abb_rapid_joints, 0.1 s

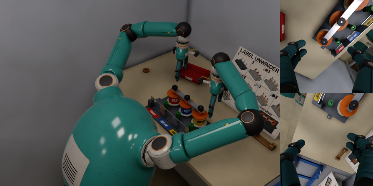R joints 136 64 -75 106 120 -99 40, 425 -108 1084, 0 0 -100, 81 58 0, 97, tips 0 -59 145, 12 55 146, -12 55 146. L joints 128 72 -71 103 -65 105 -77, 459 187 1079, -1 0 -100, -77 -63 0, 96, tips 0 59 146, 12 -55 147, -12 -55 147. Torso joints 399. Base. Camera -437 -959 2104, 39 68 -63, 86 -51 -2
T_ROB_R: MoveAbsJ [136.0,63.7,-75.0,106.1,119.8,-99.0,40.1], vmax, fine, tool0;
T_ROB_R: g_MoveTo 97.0;
T_ROB_R: Set_thumb [0.0,-59.2,145.4];
T_ROB_R: Set_index [11.5,54.9,146.4];
T_ROB_R: Set_middle [-11.5,54.9,146.4];
T_ROB_L: MoveAbsJ [128.3,72.2,-70.6,102.7,-65.0,104.7,-77.1], vmax, fine, tool0;
T_ROB_L: g_MoveTo 96.2;
T_ROB_L: Set_thumb [0.0,58.6,146.0];
T_ROB_L: Set_index [11.5,-54.7,146.9];
T_ROB_L: Set_middle [-11.5,-54.7,146.9];
Set_torso [398.8];
Set_base [0.0,0.0,0.0];

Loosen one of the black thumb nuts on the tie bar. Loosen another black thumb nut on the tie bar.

T_ROB_R: MoveAbsJ [137.6,59.5,-79.8,104.4,119.0,-94.1,66.2], vmax, fine, tool0;
T_ROB_R: g_MoveTo 80.3;
T_ROB_R: Set_thumb [0.0,-53.2,145.4];
T_ROB_R: Set_index [11.5,41.9,146.4];
T_ROB_R: Set_middle [-11.5,41.9,146.4];
T_ROB_L: MoveAbsJ [123.6,73.6,-68.1,106.2,-67.1,103.6,-99.8], vmax, fine, tool0;
T_ROB_L: g_MoveTo 81.4;
T_ROB_L: Set_thumb [0.0,52.6,146.0];
T_ROB_L: Set_index [11.5,-43.7,146.9];
T_ROB_L: Set_middle [-11.5,-43.7,146.9];
Set_torso [399.7];
Set_base [-0.2,-0.2,0.0];
